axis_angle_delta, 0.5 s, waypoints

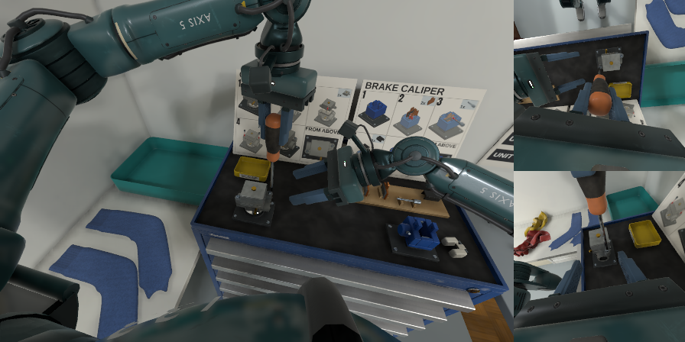R 432 13 127, -3 83 -55, 100 4 0, 66. L 447 74 238, -1 -1 -100, 31 95 -1, 29. Base. Head 15 44. Camera 109 21 474, 69 18 -70, 25 -97 0

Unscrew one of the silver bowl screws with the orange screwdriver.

right position: 0.0 0.0 0.0
left position: -0.1 0.0 -0.8; rotation: 0.00 -0.01 1.00 19.0; gripper: 0.0
base: 0.0 0.0 0.0
